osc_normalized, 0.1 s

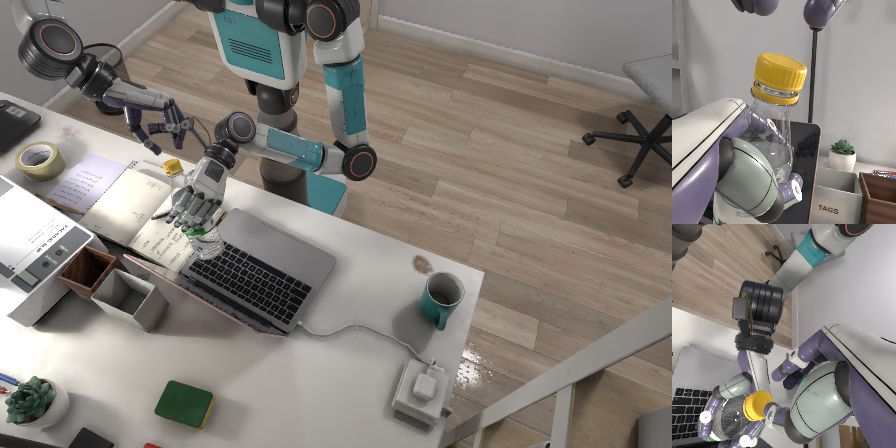R 449 40 316, 29 32 -90, -80 60 -4, 23, tips 15 29 122, 23 66 123, 6 67 123, -9 32 78, -18 32 69. L 516 61 187, 72 -38 -58, -67 -57 -47, 21, tips 16 -33 119, 21 -69 122, 3 -67 122, -12 -75 120, -28 -80 107. Camera 842 544 898, -52 -21 -83, -40 92 2

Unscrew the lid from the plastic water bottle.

[0.003, 0.006, -0.003, 0.000, 0.000, 0.000, 0.51, 0.000, 0.000, 0.000, 0.000, 0.000, 0.000, 0.000, 0.000, 0.000, 0.000, 0.000, 0.000, 0.000, 0.000, 0.000, 0.000, 0.000, 0.000, 0.000, 0.000, 0.000, 0.88, 0.000, 0.000, 0.000, 0.000, 0.000, 0.000, 0.000, 0.000, 0.000, 0.000, 0.000, 0.000, 0.000, 0.000, 0.000]
